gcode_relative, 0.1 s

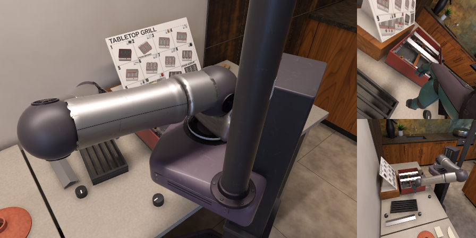R 389 -41 178, 0 1 -100, -37 -93 -1, 74, tips 14 3 124, 24 91 125, 6 91 126, -10 40 66, -21 39 60. Base. Camera -132 502 833, 39 -67 -64, -86 -51 1

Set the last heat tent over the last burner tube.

G91 G1 X0.2 Y-0.3 Z-0.1
M100 (base) 5.0 11.7 0.0
